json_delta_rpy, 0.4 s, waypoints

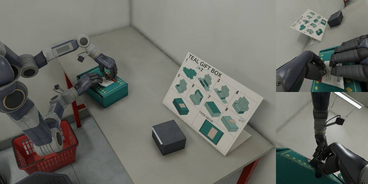R 535 60 901, 90 5 -44, 44 -5 90, 16, tips 15 32 124, 21 62 125, 4 62 125, -12 63 121, -27 65 109. L 604 54 890, 6 -5 -100, -55 83 -7, 3, tips 16 -38 124, 21 -56 126, 4 -56 126, -12 -56 122, -28 -59 109. Base. Camera 21 -927 1774, 47 59 -66, 78 -63 0

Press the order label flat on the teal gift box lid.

{"right": {"position": {"x": 0.3, "y": -0.1, "z": -0.1}, "grip": 0.17, "thumb": {"thumb_x": -0.2, "thumb_y": 0.1, "thumb_z": 0.0}, "index": {"index_x": 0.0, "index_y": 0.8, "index_z": 0.5}, "middle": {"middle_x": 0.0, "middle_y": -0.1, "middle_z": 0.0}, "ring": {"ring_x": 0.0, "ring_y": -0.1, "ring_z": 0.0}, "little": {"little_x": 0.1, "little_y": -0.3, "little_z": 0.0}}, "left": {"position": {"x": -6.3, "y": -0.8, "z": -7.6}, "rotation": {"roll": 0.1, "pitch": 0.6, "yaw": -0.1}, "grip": 0.11, "thumb": {"thumb_x": 3.9, "thumb_y": 8.1, "thumb_z": 2.1}, "index": {"index_x": 0.0, "index_y": -0.2, "index_z": -0.1}, "middle": {"middle_x": 0.0, "middle_y": 0.1, "middle_z": 0.0}, "ring": {"ring_x": 0.0, "ring_y": -0.1, "ring_z": 0.0}, "little": {"little_x": -0.4, "little_y": -0.5, "little_z": 0.1}}, "base": {"forward": 0.1, "left": 0.0, "turn_left": 0.0}}
